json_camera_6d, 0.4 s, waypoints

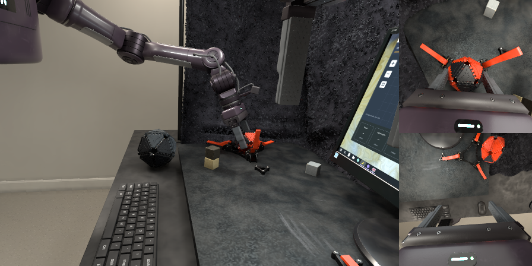R 93 -22 166, -4 96 29, 15 29 -95, 110. L 154 26 781, 38 92 9, -40 25 -88, 78. Camera 286, 4 -96 -29
{"right": {"position": [0.093, -0.022, 0.166], "rotation": [0.988, -0.003, 0.152, 0.146, 0.288, -0.946], "gripper": 0.110}, "left": {"position": [0.154, 0.026, 0.781], "rotation": [0.834, -0.304, -0.461, -0.398, 0.247, -0.884], "gripper": 0.078}}

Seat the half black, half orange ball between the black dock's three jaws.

{"right": {"position": [0.093, -0.022, 0.166], "rotation": [0.988, -0.004, 0.152, 0.146, 0.288, -0.947], "gripper": 0.110}, "left": {"position": [0.155, 0.026, 0.782], "rotation": [0.834, -0.304, -0.461, -0.398, 0.247, -0.884], "gripper": 0.094}}
